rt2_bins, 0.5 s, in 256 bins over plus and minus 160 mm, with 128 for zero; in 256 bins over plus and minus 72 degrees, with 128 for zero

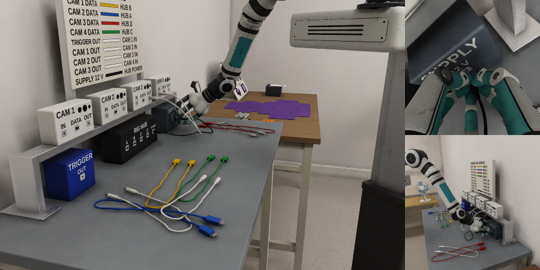R 778 235 50, 55 55 -63, -45 -44 -78, 10, tips 0 -12 144, 10 -4 143, 9 9 145, -9 9 145, -10 -4 143. Base. Camera -516 817 401, 85 -45 -29, -47 -88 0

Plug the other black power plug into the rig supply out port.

0 130 130 128 128 128 128 255 128 128 128 126 128 127 127 127 127 128 126 127 129 129 127 128 128 128
